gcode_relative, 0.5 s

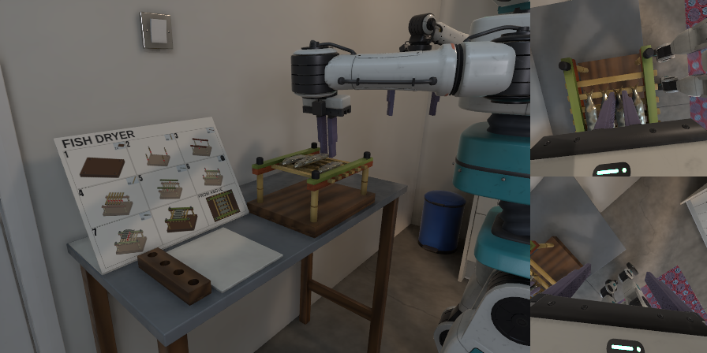R 339 -272 263, 0 0 -100, -77 -64 0, 128. L 475 22 166, -2 -17 -99, -100 8 0, 17. Base. Camera 6 910 412, 59 -74 -31, -78 -62 0

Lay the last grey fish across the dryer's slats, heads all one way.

T2 G91 G1 X-0.8 Y-2.0 Z-3.8 A0.0 B0.0 C0.0 S12.4
